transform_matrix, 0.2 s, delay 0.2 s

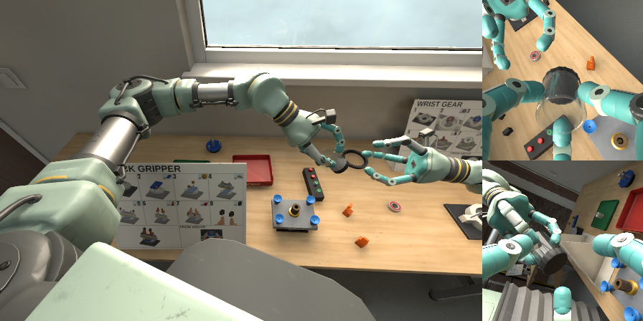R 538 -172 1148, -3 100 -8, -9 -8 -99, 60, tips 0 -38 146, 33 19 147, -33 19 146. L 485 -65 1160, 3 -80 -60, -99 -11 11, 36, tips 0 24 146, 22 -14 146, -23 -14 146. Base. Head 21 49. Camera 100 27 1519, 61 24 -75, 36 -93 0
right matrix: 0.995 -0.092 -0.028 0.538 0.021 -0.080 0.997 -0.172 -0.094 -0.993 -0.077 1.148; gripper: 0.060; thumb: 0.000 -0.038 0.146; index: 0.033 0.019 0.147; middle: -0.033 0.019 0.146
left matrix: 0.153 -0.988 0.025 0.485 -0.591 -0.112 -0.799 -0.065 0.792 0.107 -0.601 1.160; gripper: 0.036; thumb: 0.000 0.024 0.146; index: 0.022 -0.014 0.146; middle: -0.023 -0.014 0.146
base: 0.000 0.000 0.000
head: 0.369 0.849

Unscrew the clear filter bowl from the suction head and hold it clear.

right matrix: 0.994 -0.109 -0.015 0.540 0.043 0.266 0.963 -0.154 -0.101 -0.958 0.269 1.158; thumb: 0.000 -0.037 0.147; index: 0.033 0.019 0.146; middle: -0.032 0.019 0.147
left matrix: 0.097 -0.995 0.002 0.537 -0.411 -0.042 -0.911 -0.068 0.906 0.088 -0.413 1.197; gripper: 0.021; thumb: 0.000 0.008 0.139; index: 0.004 -0.002 0.137; middle: -0.003 0.000 0.136
